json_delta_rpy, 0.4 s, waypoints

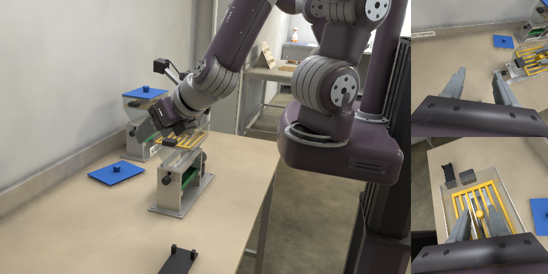R 434 -2 228, 11 65 -75, 99 -17 0, 38. L 396 277 312, 68 -30 -67, -41 -91 -1, 56. Base. Camera 71 936 570, 28 -90 -34, -95 -32 6

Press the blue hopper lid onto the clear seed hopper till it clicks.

{"right": {"position": {"x": -0.1, "y": -1.7, "z": 0.2}, "rotation": {"roll": 0.1, "pitch": 0.1, "yaw": 0.1}}, "left": {"position": {"x": -0.5, "y": -0.3, "z": 0.3}, "rotation": {"roll": 0.1, "pitch": 0.6, "yaw": 0.2}}, "base": {"forward": 0.0, "left": -0.1, "turn_left": 0.0}}
